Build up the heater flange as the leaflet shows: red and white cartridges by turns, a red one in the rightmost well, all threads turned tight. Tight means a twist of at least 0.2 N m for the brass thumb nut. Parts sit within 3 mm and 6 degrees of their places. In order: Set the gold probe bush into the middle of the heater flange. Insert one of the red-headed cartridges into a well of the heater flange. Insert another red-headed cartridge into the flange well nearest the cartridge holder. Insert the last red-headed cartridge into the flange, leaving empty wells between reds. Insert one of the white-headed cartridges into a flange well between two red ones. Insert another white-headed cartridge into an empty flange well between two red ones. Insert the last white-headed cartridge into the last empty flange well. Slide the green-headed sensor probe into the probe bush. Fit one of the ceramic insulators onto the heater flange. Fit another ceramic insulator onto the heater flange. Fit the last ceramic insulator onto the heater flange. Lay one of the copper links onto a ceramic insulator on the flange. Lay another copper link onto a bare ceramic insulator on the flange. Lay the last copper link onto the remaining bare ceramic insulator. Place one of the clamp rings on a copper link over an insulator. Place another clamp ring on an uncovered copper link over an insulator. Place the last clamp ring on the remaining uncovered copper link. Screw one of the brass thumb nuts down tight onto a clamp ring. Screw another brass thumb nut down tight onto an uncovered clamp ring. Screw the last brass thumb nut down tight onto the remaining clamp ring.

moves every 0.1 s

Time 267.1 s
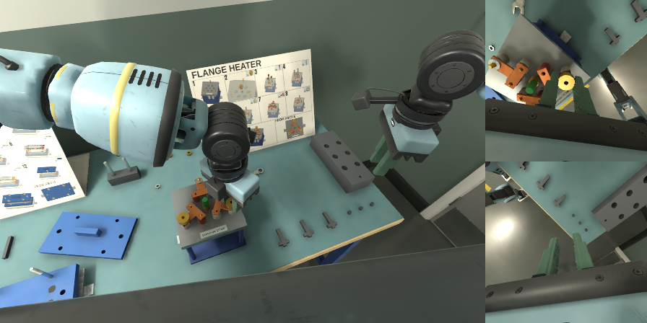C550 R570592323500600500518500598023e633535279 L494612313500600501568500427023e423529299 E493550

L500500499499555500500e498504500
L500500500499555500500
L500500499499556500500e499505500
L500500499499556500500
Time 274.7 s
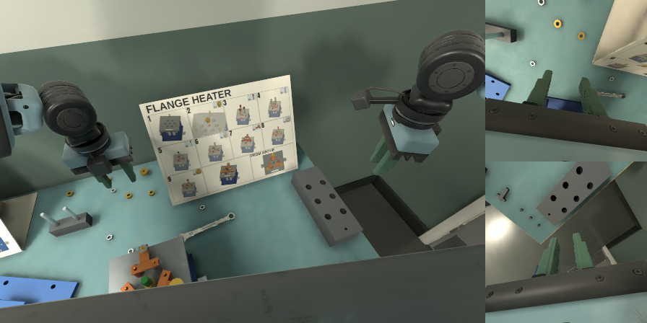C550 R570592323500600500518500598023e633535280 L427613330499600503594500534044e380526275 E493550

L487526547504500501500e517519520
L488528548503500501500e519523521
L488526548503499501500e522524521
L488526546503499501500e524526521
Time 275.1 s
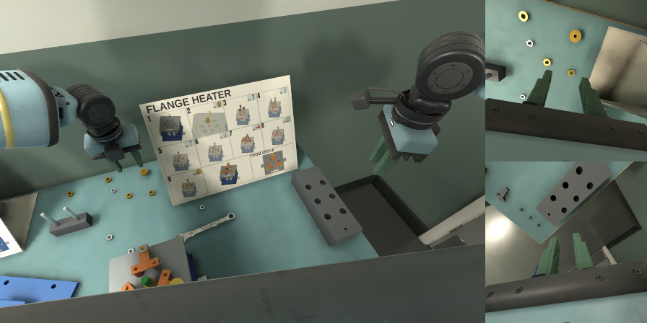C550 R570592323500600500517500598023e632535280 L421625351497600507594500534044e388536284 E493550

L489523542503500501500e524525518
L491519534e523524514
L495510520502500500500e514513508
L498503507e504503502
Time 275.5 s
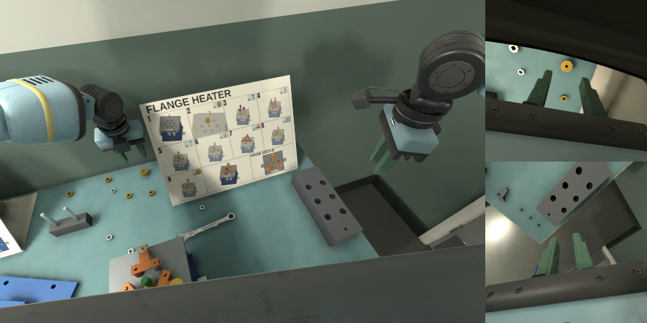C550 R570592323500600500518500598023e633535279 L418631362497600509594500534044e397545290 E493550

hold
hold
hold
hold
L501516501
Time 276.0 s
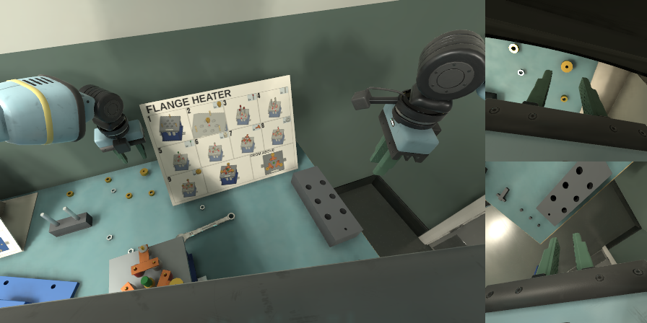C550 R570592323500600500517500598023e633535280 L418631362497599510594499534044e397545291 E493550

L502533502
L502539501
L501533502
L500524500500500501500
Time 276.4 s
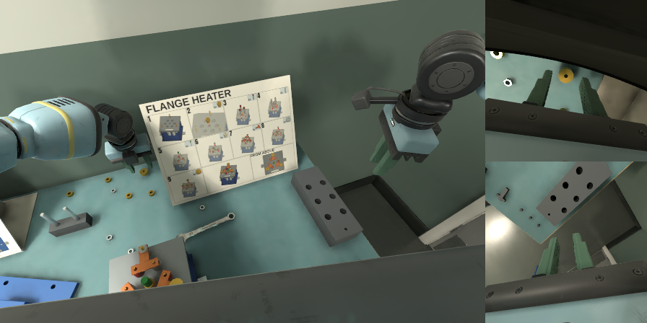C550 R570592323500600500518500598023e633535279 L419646363497600509594500534044e402555292 E493550

L500516500
L500507500
hold
L500500500
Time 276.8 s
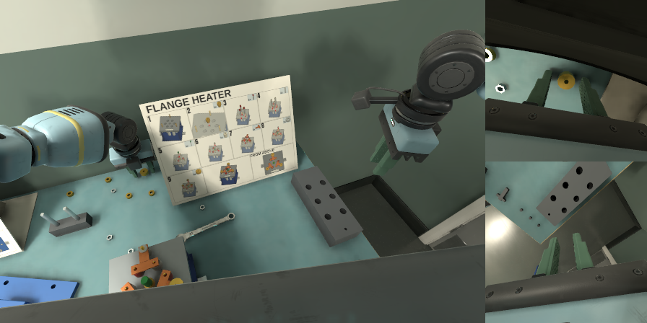C550 R570592323500600500518500598023e633535280 L419650363496599509594500534044e404559292 E493550

hold
L500500500500500500460
L500500500500500500460
L500500500500500500460
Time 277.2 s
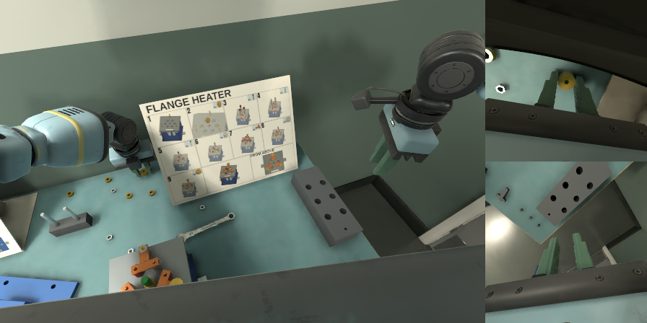C550 R570592323500600500518500598023e633535280 L419650363496599509594500534026e404559292 E493550

hold
L500498500
L501488497
L501476494e487476497
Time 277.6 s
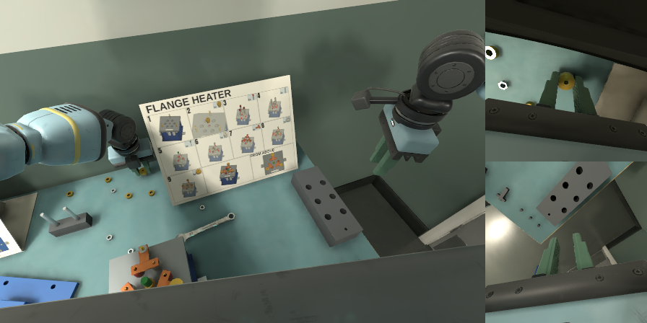C550 R570592323500600500518500598023e633535279 L419647362496599510594500534023e403557292 E493550

L502466487e480467494
L506462480e477465490
L509459472e475463486
L512459467
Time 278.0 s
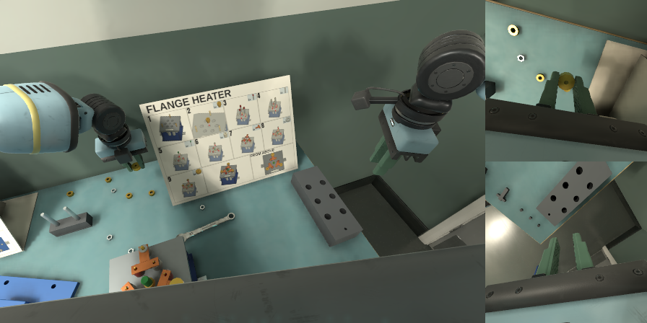C550 R570592323500600500518500598023e633535280 L422630353496599510594500534023e393542288 E493550

L514463461e473475479
L515466459499499499500
L516468457499493499500
L518471456499487500500
